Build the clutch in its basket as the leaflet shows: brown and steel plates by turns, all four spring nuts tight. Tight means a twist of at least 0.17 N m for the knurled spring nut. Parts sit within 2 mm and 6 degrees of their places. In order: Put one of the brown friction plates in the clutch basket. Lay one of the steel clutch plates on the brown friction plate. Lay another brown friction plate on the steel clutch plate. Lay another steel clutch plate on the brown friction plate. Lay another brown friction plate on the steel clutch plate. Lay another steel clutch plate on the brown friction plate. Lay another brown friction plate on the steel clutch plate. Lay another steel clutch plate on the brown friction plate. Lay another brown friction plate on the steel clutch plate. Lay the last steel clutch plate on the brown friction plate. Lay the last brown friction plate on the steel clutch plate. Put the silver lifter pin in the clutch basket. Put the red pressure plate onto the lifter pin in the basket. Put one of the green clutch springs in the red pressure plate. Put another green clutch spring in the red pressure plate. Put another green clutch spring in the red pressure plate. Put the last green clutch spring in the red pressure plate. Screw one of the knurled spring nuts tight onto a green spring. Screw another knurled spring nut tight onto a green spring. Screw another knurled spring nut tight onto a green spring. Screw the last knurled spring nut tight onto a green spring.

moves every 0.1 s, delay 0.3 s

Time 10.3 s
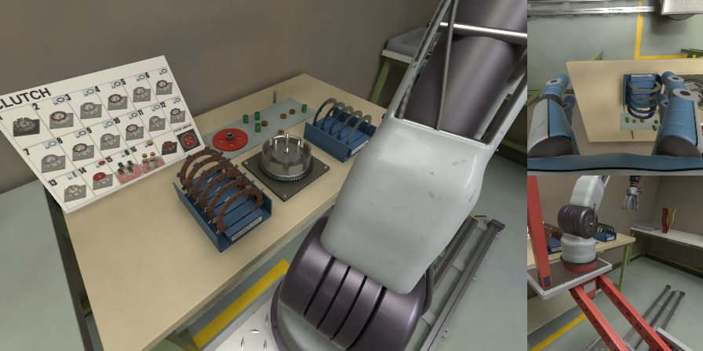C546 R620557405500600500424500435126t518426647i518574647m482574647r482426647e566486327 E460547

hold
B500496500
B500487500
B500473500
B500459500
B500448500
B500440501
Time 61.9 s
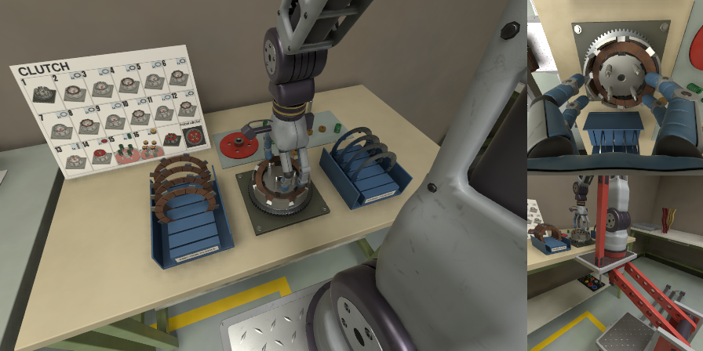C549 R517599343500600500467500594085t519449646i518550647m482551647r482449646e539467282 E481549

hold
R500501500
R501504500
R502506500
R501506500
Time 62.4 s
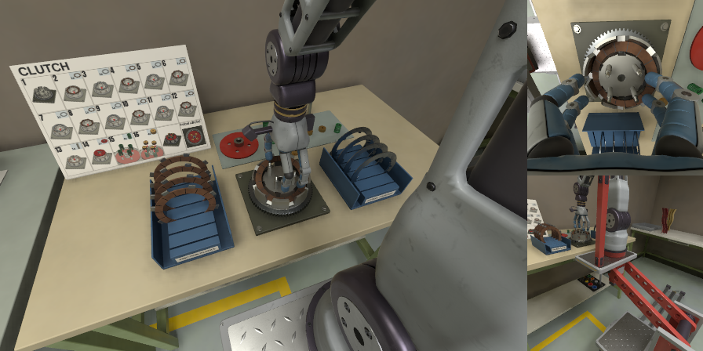C549 R517599343500600500467500594085t519449646i518550647m482551647r482449646e539467282 E481549

R500505500
R500506500
R501506500
R500506500
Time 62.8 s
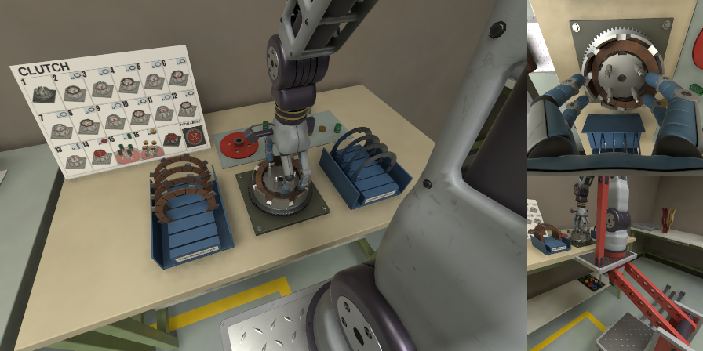C549 R518601343500600500467500594085t519449646i518550647m482551647r482449646e538468284 E481549

R500506500
R500505500
R500504500
R499503501
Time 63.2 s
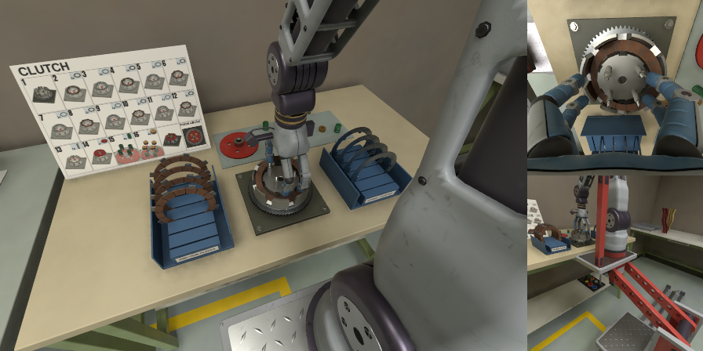C549 R518603343500600500467500594085t519449646i518550647m482551647r482449646e538468286 E481549

hold
R499501502
hold
R500501501
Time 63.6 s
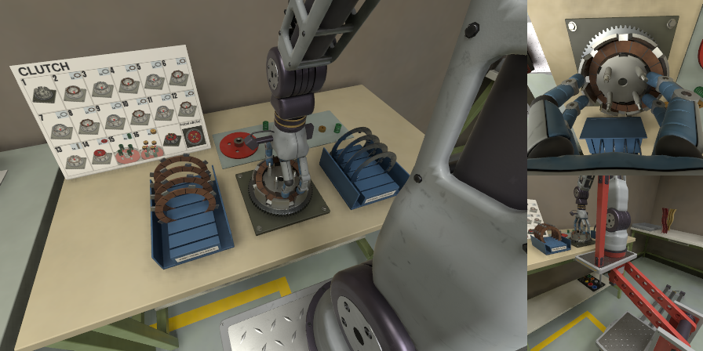C549 R518605344500600500467500594085t519449646i518550647m482551647r482449646e537469288 E481549

R500501500
hold
hold
hold
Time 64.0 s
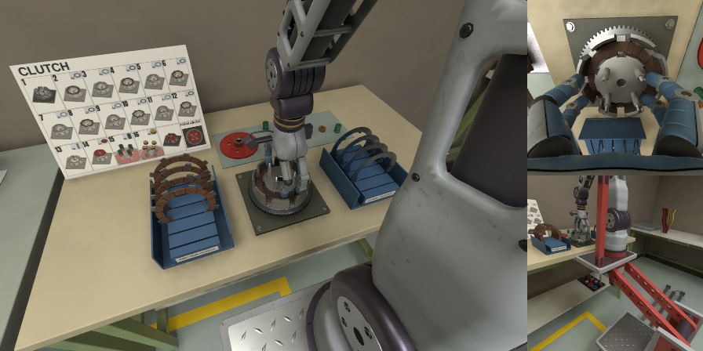C549 R517605344500600500467500594085t519449646i518550647m482551647r482449646e537469288 E481549

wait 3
R500499501
hold
R501500501
hold
hold
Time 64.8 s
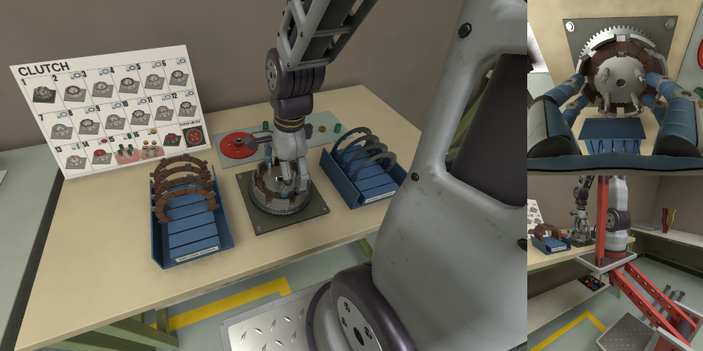C549 R517605344500600500467500594085t519449646i518550647m482551647r482449646e537469288 E481549

hold
R500491500
R499481500501500499500t500504500i500498500m500499500r500502500
R499469499501500498500t500508500i500495500m500495500r500506500
R500462499501500497500t500511500i500491500m500492500r500509500
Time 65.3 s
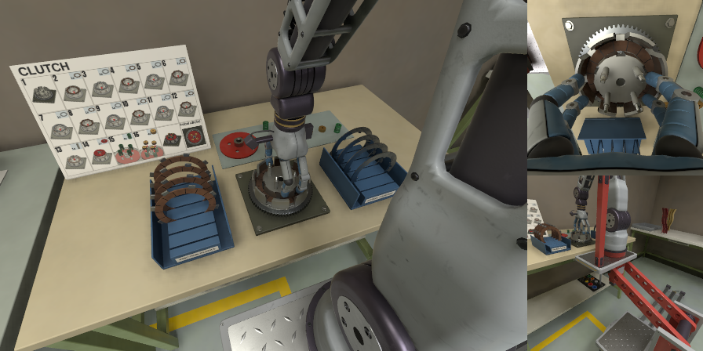C549 R518604344500600500467500594085t519449646i518550647m482551647r482449646e537468288 E481549

R508460500501500496500t500510500i500489500m500489500r500511500
R518466502502500495500i500488500m500488500r500512500
R534477506502500495500t500505500i500488500m500488500r500512500
R546486508501500495500t500506500i500488500m500488500r500512500
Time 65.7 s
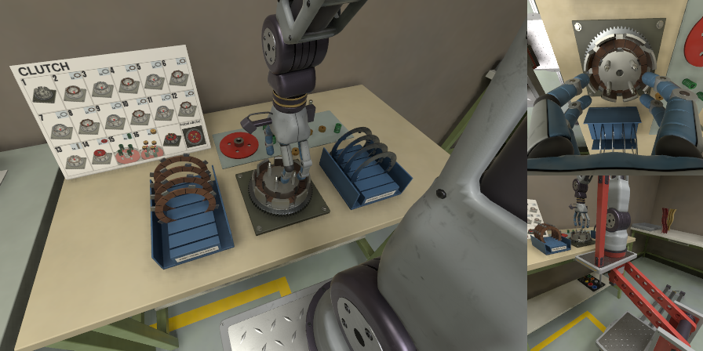C549 R518590344504600502467500594067t519460646i518543647m482544647r482457646e541466276 E481549

R554494508501500495500t500509500i500488500m500488500r500512500
R556497507501500495500t500511500i500488500m500488500r500512500
R558498507501500496500t500511500i500488500m500488500r500512500
R558497508501500496500t500511500i500488500m500488500r500512500
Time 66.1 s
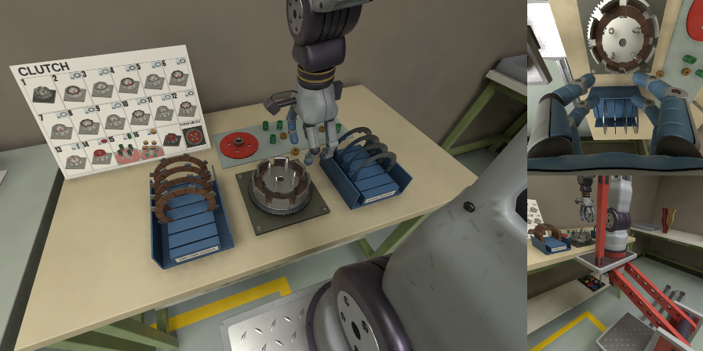C549 R535583347510599504467500594046t519467646i518529647m482530647r482471646e544466269 E481549

R557496508502500495500t500511500i500489500m500488500r500511500
R554499507502500495500t500511500i500495500m500494500r500505500
R544507505502500494500t500505500i500496500m500495500r500504500
R532515503501500493500t499500500i500498499m500498499r500501500
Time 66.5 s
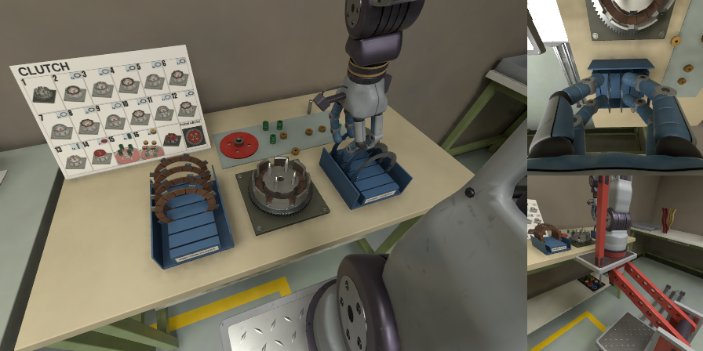C549 R558582350514599505467500594018t519481646i518515647m482516647r482484647e545466269 E481549

R516520502501500494500t500504498i500490496m500490496r500510497
R506519501502500495500t500501500i500499500m500499500r500501500
R500513500t500503499i500496499m500495499r500504498
R500506499t500508497i500490496m500490496r500510495
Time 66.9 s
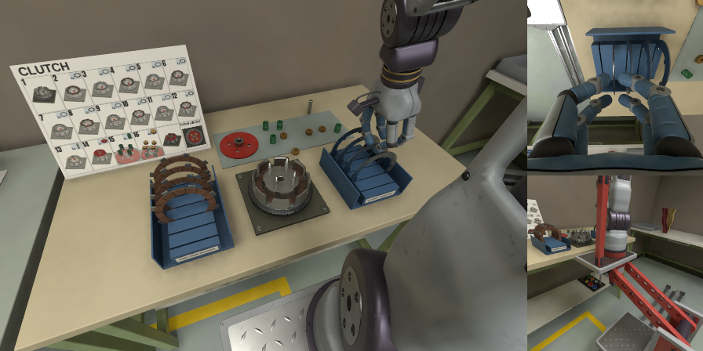C549 R572585351521598507467500594010t518486646i518512646m482512647r482488647e546466273 E481549

Rt500500501i500503501m500503501r500497501
Rr500496502
R500500499
hold
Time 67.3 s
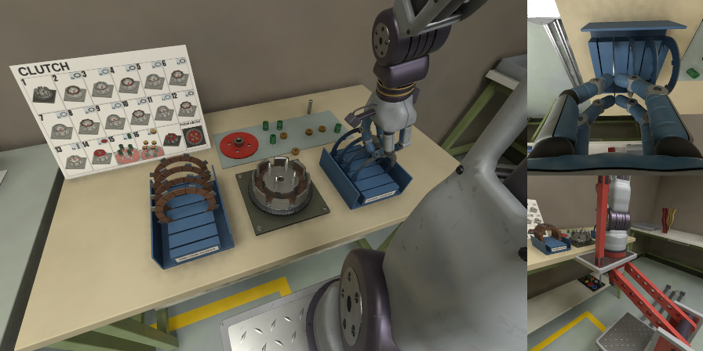C549 R573590352524597509467500594000t518492645i518505644m482506645r482493644e547466276 E481549

hold
hold
R501503500
R501507500
R501511500500500499500
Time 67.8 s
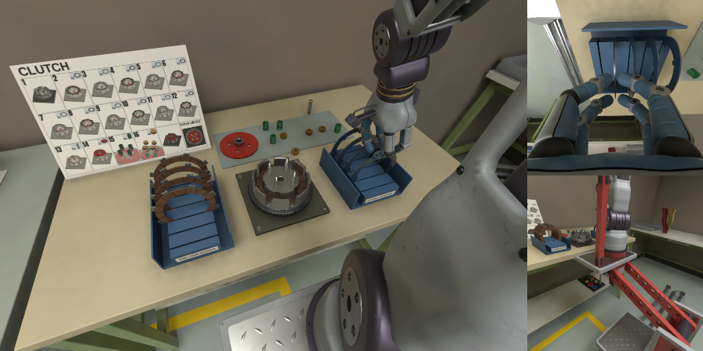C549 R573590351524597509467500594007t518489647i518511646m482511647r482489646e547466276 E481549

R500512499
R500512499
R500509499
R500506499
